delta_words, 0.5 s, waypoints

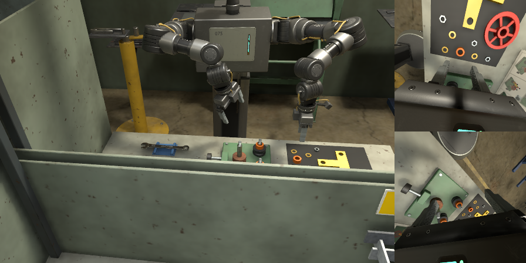R 117 799 1204, 31 93 21, 59 -36 72, 110. L 387 869 1115, 0 100 0, -14 0 -99, 50. Camera 1019, -2 60 80, 100 4 0

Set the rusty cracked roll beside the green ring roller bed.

R left 10 up 21 near 51 tipnear 12 cw 4 tipleft 19 L left 1
